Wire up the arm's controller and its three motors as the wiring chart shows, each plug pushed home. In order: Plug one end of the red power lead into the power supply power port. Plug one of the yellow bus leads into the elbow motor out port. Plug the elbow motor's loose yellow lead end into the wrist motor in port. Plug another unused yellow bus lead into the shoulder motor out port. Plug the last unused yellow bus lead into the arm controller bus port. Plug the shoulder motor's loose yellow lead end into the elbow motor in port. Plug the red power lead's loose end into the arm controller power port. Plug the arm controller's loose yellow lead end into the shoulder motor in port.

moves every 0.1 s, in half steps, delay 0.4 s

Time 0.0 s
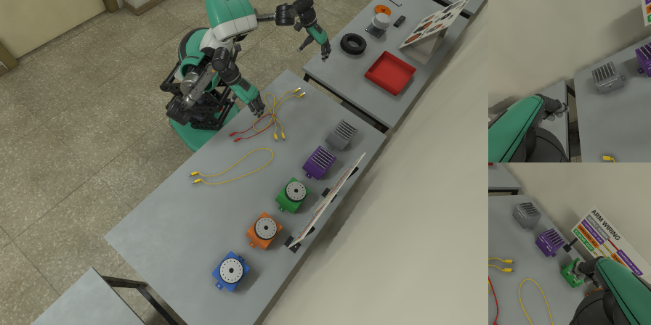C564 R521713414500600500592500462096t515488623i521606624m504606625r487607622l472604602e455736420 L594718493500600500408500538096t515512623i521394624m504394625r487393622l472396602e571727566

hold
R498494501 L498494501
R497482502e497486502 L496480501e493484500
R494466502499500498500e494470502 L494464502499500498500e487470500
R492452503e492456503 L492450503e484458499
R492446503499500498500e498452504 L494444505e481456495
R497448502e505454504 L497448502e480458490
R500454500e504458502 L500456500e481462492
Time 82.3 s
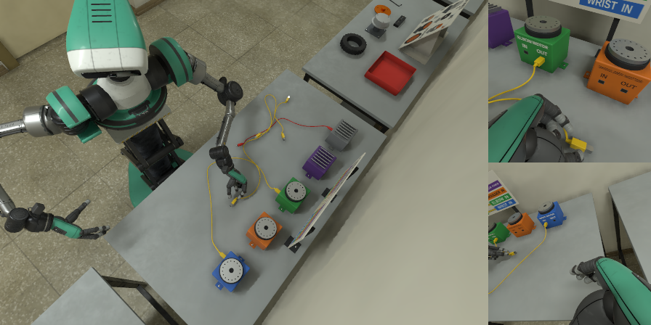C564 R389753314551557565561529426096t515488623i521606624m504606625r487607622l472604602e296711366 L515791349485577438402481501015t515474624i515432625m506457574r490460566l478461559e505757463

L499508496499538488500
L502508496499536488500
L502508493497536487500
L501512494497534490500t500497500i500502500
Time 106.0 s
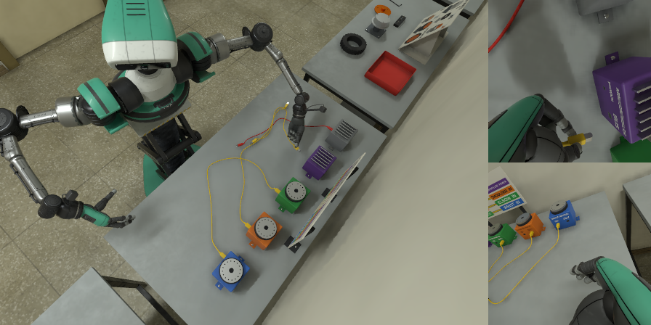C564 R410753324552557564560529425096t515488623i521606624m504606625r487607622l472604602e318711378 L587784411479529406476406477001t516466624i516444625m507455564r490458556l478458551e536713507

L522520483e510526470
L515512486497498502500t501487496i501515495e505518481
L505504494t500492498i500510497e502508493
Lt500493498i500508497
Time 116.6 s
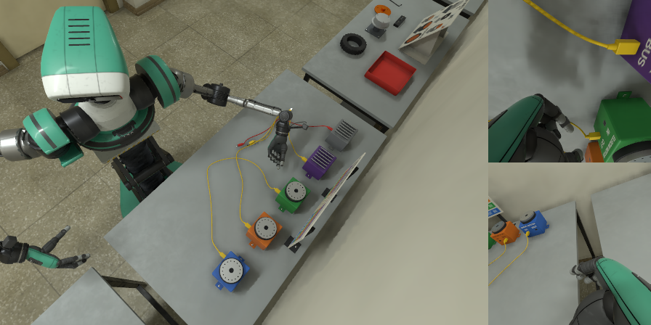C564 R378753290552557564560529425096t515488623i521606624m504606625r487607622l472604602e286711343 L565780383495510401515402489014t515474624i515433626m506456574r490460566l479461560e492757460

L507488558527476482500
L507488562528476484500
L507488565529478485500
L507488562529478485500
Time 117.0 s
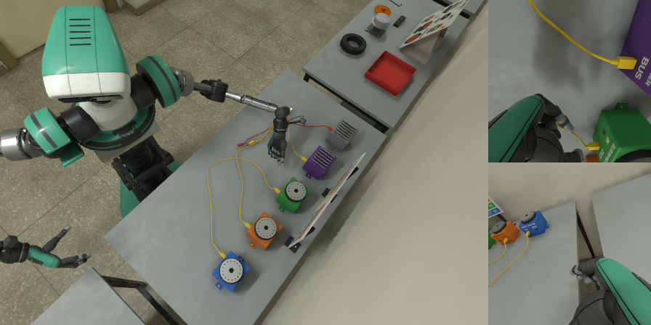C564 R378753290552557564560529425096t515488623i521606624m504606625r487607622l472604602e286711344 L566779389506521402508402480015t515474624i515432626m506456574r490460566l479461560e489757467

L506488561529476488500
L506490561530476490500
L507490562531476491500
L509494564532476493500
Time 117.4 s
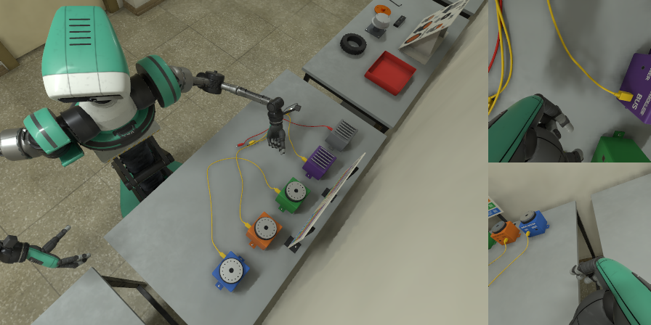C564 R378753290552557564560529425096t515488623i521606624m504606625r487607622l472604602e286711344 L568777402525537411502407462015t515474624i515432626m506456574r490460566l479461560e485754477

L509496561531476494500
L509498561532476496500
L508500560532474498500
L508504560532474498500e515470509
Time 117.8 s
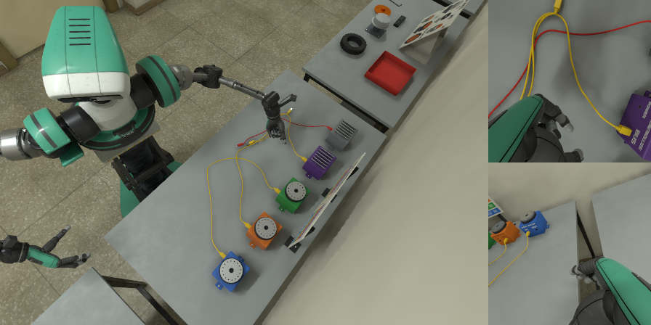C564 R378753290552557564560529425096t515488623i521606624m504606625r487607622l472604602e286711344 L570776415542552426502417444015t515474624i515432626m506456574r490460566l479461560e483751482

L509508558531474501500
L511512560531476501500
L511512560532476503500
L511512560531474504500
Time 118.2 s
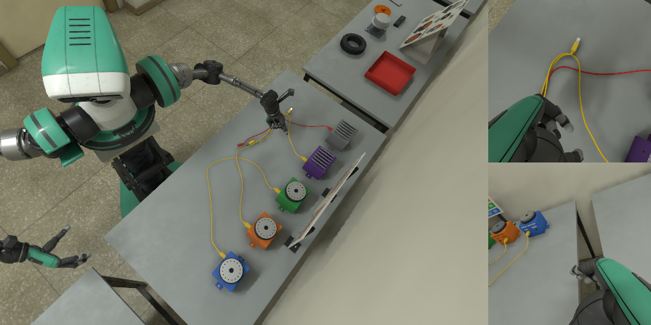C564 R378753290552557564560529425096t515488623i521606624m504606625r487607622l472604602e286711344 L572776429555564447511431428015t515474624i515432626m506456574r490460566l479461560e483747485

L512512559530474507500
L511514560529474508500
L512512559530474510500e528474481
L513514556530474510500e528490471
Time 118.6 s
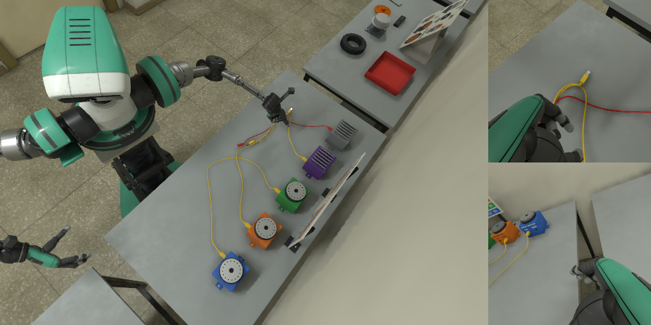C564 R378753290552557564560529425096t515488623i521606624m504606625r487607622l472604602e286711344 L575778442562574472524448418015t515474624i515432626m506456574r490460566l479461560e487741486

L515516552529474511500e530500460
L515520546527474512500
L517522535528474514500
L517528525527476515500
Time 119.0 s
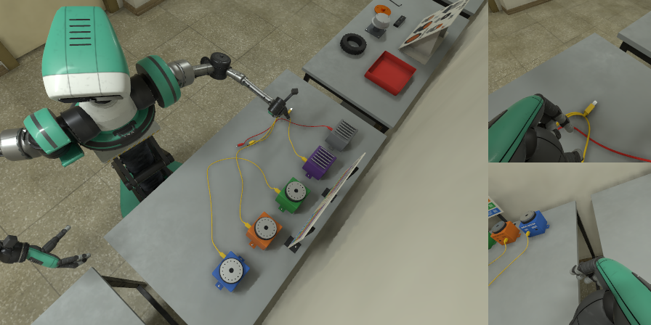C564 R378753290552557564560529425096t515488623i521606624m504606625r487607622l472604602e286711344 L576781453561579496540465415015t515474624i515432626m506456574r490460566l479461560e492735483

L519530515519482511500
L517530512512488506500
L510520507
L504508502503500500500
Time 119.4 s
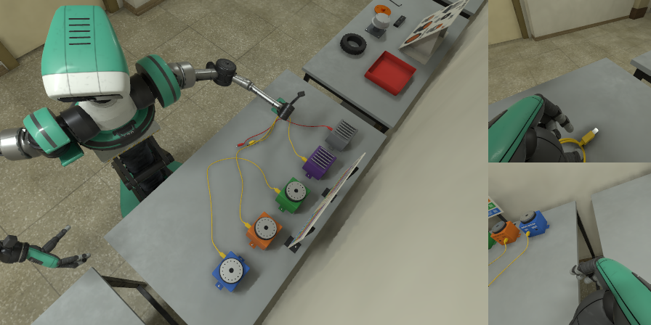C564 R378753290552557564560529425096t515488623i521606624m504606625r487607622l472604602e286711343 L580785466551582525559488420015t515474624i515432626m506456574r490460566l479461560e498737473

hold
hold
hold
hold
